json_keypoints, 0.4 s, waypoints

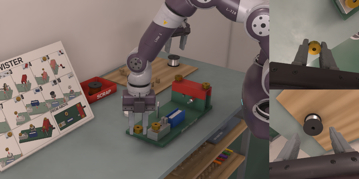R 458 -613 93, 11 -13 -99, 73 69 0, 71. L 448 170 108, 0 1 -100, -96 -28 0, 28. Base. Camera 194 1313 790, 21 -88 -43, -97 -23 2
{"right": {"points": [444.7, -597.8, 211.2, 425.5, -643.9, 93.1, 491.4, -581.9, 92.8]}, "left": {"points": [448.2, 168.5, 227.8, 425.0, 163.3, 107.7, 471.3, 177.0, 107.9]}, "base": [0.0, 0.0, 0.000]}

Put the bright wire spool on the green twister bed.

{"right": {"points": [451.5, -608.8, 154.2, 429.7, -651.6, 35.2, 496.2, -590.2, 35.4]}, "left": {"points": [448.2, 168.6, 228.0, 429.6, 164.6, 108.0, 466.7, 175.6, 108.1]}}
